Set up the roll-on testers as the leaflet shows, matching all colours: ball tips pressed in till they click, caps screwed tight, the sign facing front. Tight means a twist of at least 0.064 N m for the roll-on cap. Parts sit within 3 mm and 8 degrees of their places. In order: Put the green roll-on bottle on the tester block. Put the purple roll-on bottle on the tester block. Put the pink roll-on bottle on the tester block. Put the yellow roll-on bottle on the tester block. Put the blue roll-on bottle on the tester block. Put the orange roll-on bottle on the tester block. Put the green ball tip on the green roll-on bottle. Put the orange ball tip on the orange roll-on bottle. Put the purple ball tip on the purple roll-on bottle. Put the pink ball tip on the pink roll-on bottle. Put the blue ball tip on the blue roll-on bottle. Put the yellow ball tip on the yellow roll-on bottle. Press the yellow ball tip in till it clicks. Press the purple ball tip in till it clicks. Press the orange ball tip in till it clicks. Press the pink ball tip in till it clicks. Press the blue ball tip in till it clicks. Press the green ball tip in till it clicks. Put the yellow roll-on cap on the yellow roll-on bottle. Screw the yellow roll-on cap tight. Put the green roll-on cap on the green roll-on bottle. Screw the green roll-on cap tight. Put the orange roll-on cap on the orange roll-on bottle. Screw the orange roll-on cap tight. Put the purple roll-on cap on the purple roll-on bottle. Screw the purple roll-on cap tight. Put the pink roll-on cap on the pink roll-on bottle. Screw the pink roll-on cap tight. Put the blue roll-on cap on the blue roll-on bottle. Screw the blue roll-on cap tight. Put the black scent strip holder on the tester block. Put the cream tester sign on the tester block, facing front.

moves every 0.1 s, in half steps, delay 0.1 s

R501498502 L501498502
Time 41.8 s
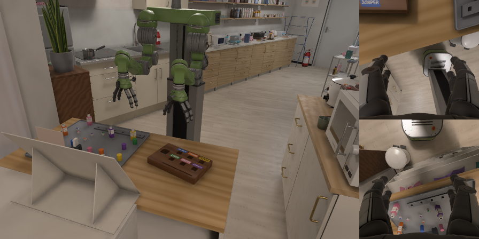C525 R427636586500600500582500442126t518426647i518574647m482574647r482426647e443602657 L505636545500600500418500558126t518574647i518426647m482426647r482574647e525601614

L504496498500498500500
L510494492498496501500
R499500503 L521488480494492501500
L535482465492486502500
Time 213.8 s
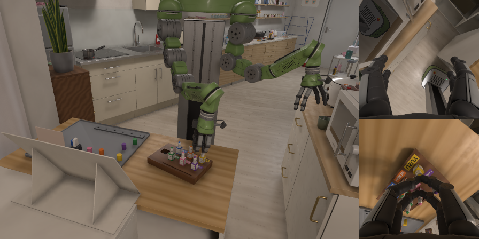C525 R529643474488599497516499401000t518498646i518508647m482506646r482494646e510593547 L661605519514598484409506458126t518574647i518426647m482426647r482574647e608584577

Rt500507497i500488495m500491496r500509496
Rt500508497i500486494m500490495r500510495
Rt500506498i500489496m500492497r500508497
hold
R494516505
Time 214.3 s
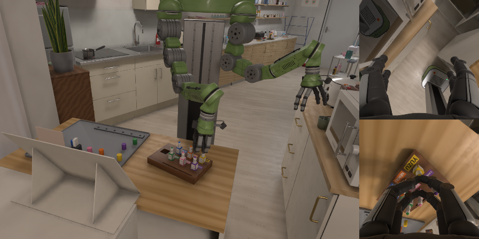C525 R529643474488599497515499401000t518497646i518508647m482506646r482494646e510593547 L661605519514598484409506458126t518574647i518426647m482426647r482574647e608584577

R496490504501500501500
R491470492
R479454476t501503498i500491496m500494497r500506497
R467458463i500490496
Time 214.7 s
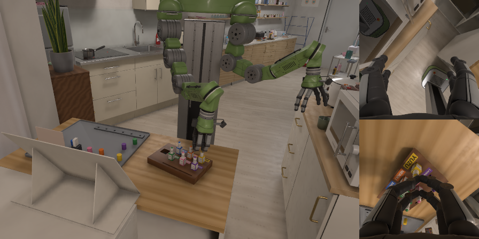C525 R528639472488599498516500401000t518497647i518507647m482506647r482494646e510592546 L662605518514598485409506458126t518574647i518426647m482426647r482574647e608584577

R456480453500502503500t500505497i500488495m500492496r500508496
R462498457t500509496i500484493m500488494r500512494
R476508473t500510495i500483492m500487494r500513494
R488510489500500500500t500511494i500482491m500485493r500514493
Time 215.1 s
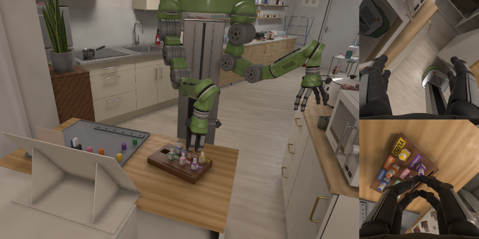C525 R520636463486599498515500401000t518496647i518507647m482506646r482494646e508584538 L661605519514598484409506458126t518574647i518426647m482426647r482574647e608584577

R496506498t500512494i500481490m500484492r500516492
Rt500512494i500480490m500483492r500517492
Rt500513494i500479489m500482491r500518491
Rt500514493i500477488m500481490r500519490
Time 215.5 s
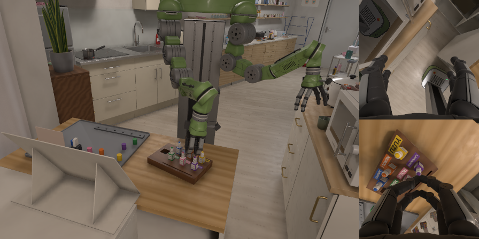C525 R520637462486599499515501401000t518496646i518507647m482505646r482495646e507583537 L662605518514598485409506458126t518574647i518426647m482426647r482574647e608584577

Rt500515492i500476487m500480489r500520489
R497500503i500475486m500479488r500521488
R496508504499498501500t500516491i500474485m500478487r500522487
R496516504t500517490i500473484m500476486r500524486
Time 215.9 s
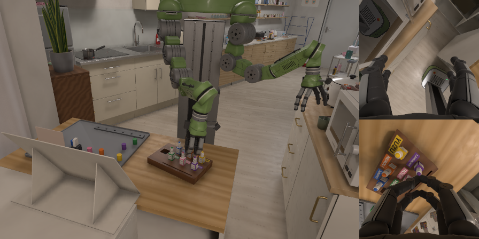C525 R520638462486599498515500401000t518496646i518507647m482505646r482495646e507583537 L661605518514598485409506458126t518574647i518426647m482426647r482574647e608584577

R497518503t500518489i500472483
R497516503t500518489i500471482m500474484r500526484
R498516504t500519489i500469481m500473484r500527484
R498520504t500518491i500473485m500477487r500523487
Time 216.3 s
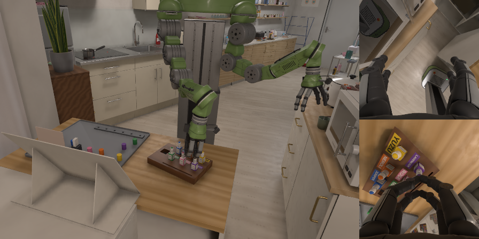C525 R519641462486599498515500401000t518497646i518507647m482505646r482495646e507584538 L661605519514598484409506458126t518574647i518426647m482426647r482574647e608584577

R498526504t501514494i500479489m500483491r500517491
R498528504t501509497i500485493m500489495r500511495
R496524504t501507498i500489495m500493497r500507497
hold
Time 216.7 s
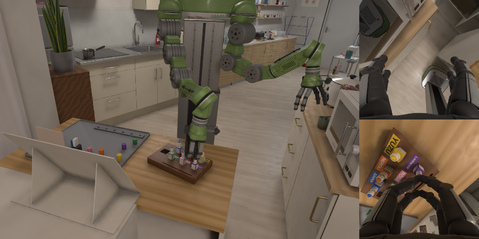C525 R520643461487599497516499401000t518497646i518507647m482506646r482495646e507583537 L661605519514598484409506458126t518574647i518426647m482426647r482574647e608584577

hold
hold
hold
R496502504501500501500
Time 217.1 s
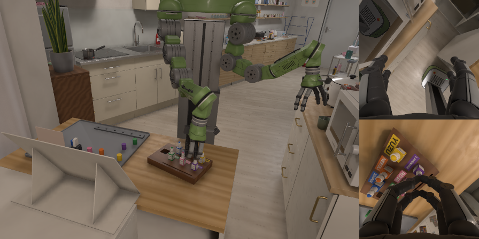C525 R520643461487599497516499401000t518497646i518508647m482506646r482494646e507583537 L661605519514598484409506458126t518574647i518426647m482426647r482574647e608584577

R497480505500500500500
R495462515t500507497
R494452535t500504497i500489496m500494497r500506497
R489466569500500503500t500505497i500488495m500493497r500507497
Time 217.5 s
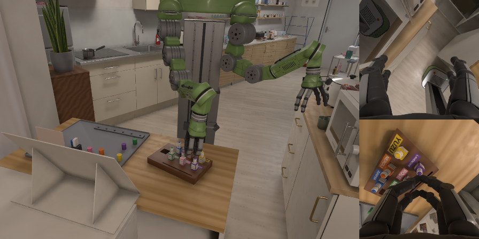C525 R519638463487599497516499401000t518497647i518508647m482506646r482494646e507586539 L661605518514598485409506459126t518574647i518426647m482426647r482574647e608584577

R483486592t500507497i500486494m500490496r500510496
R483506587t500510495i500483492m500487494r500513494
R486518566504500502500i500482491m500485493r500514493
R492524536m500486493
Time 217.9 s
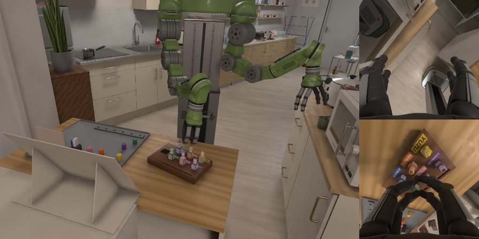C525 R517636480487599496516498401000t518496647i518507647m482506646r482494646e504597552 L661605519514598484409506458126t518574647i518426647m482426647r482574647e608583577

R498524513t500511494i500480490m500484492r500516492
R500518503t500513493i500478489m500482491r500518491
R499512501t500514493i500477488m500481490r500519490
R497512505t500514492i500476487m500480489r500520489
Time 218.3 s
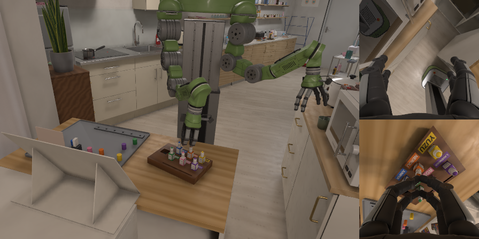C525 R516641483486599498516500401000t518497646i518507647m482505646r482495646e503601555 L661605518514598485409506459126t518574647i518426647m482426647r482574647e608584577

R497512505t500514493i500479489m500483491r500517491
R498518504t500512494i500481490m500485492r500515492
R497522503t500508497i500487494m500491496r500509496
R497524503t500507498i500489495m500493497r500507497
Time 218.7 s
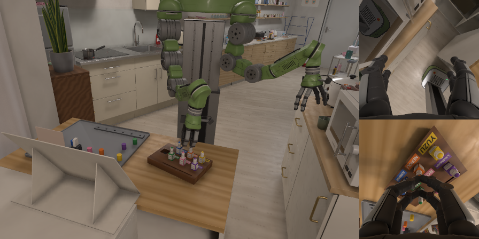C525 R516642483486599497516499401000t518497646i518507647m482505646r482495646e503601555 L661605519514598484409506458126t518574647i518426647m482426647r482574647e608584577

R496522501
R496522504
R496522504
hold
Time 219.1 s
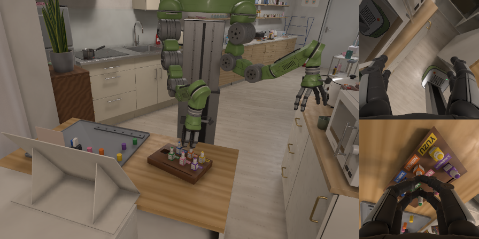C525 R517643483487599497516499401000t518497646i518508647m482506646r482494646e503601555 L661605519514598484409506459126t518574647i518426647m482426647r482574647e608584577

hold
R496500504501500501500
R493478501500500500500
R485460484499500501500t501504498i500489496m500493497r500507497
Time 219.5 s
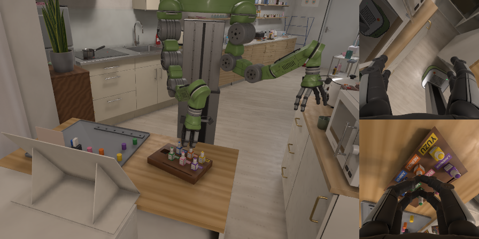C525 R516642483487599497516500401000t518497647i518508647m482506646r482494646e503601556 L661605519514598484409506458126t518574647i518426647m482426647r482574647e608584577

R474454467m500494497
R462470457i500488495m500493497
R458490452501500501500t500507496i500486494m500490496r500510496
R470504463t500508496i500484493m500488495r500512495
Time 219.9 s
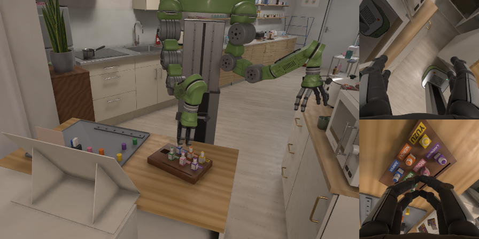C525 R510635475486599497516500401000t519496647i518508648m482506646r482494646e502596550 L662605519514598484409506458126t518574647i518426647m482426647r482574647e608584577

R484510479t500510495i500483492m500486494r500513494
R492508494i500482491m500485493r500514493
Rt500511494i500482491m500485492r500515492
R498498504i500481490m500484492r500516492
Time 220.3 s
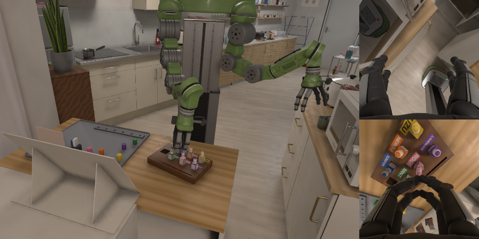C525 R507637470486599498516500401000t518496647i518507647m482505646r482494646e501593545 L661605518514598485409506459126t518574647i518426647m482426647r482574647e608584577

Rt500513494i500479489m500482491r500518491
Rt500514492i500476487m500480489r500520489
R499502501t500515492i500475486m500479488r500521488
R499508501
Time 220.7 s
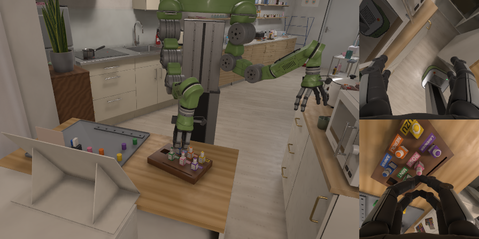C525 R507637470486599498516500401000t518497646i518507647m482505646r482495646e501594545 L661605519514598484409506458126t518574647i518426647m482426647r482574647e608584577

R498512504t500517490i500473484m500477486r500524486
R500514506i500471483m500475485r500525485
R498516504t500518489i500470482m500474484r500526484
R498516504t500519489i500469481r500527483
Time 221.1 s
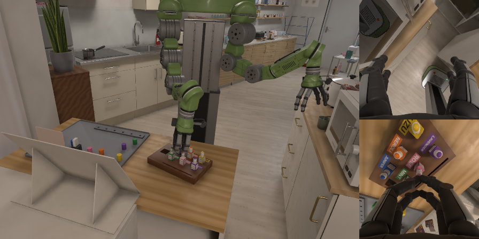C525 R507640470486599498516500401000t518497646i518507647m482505646r482495646e501594546 L661605518514598485409506458126t518574647i518426647m482426647r482574647e608584577

R499514501t500520488i500468480m500472482r500528482
R500516503t500518491i500473485m500477487r500523487
R498522504t500513494i500479489m500483491r500517491
R498524504t500509496i500485493m500490495r500511495
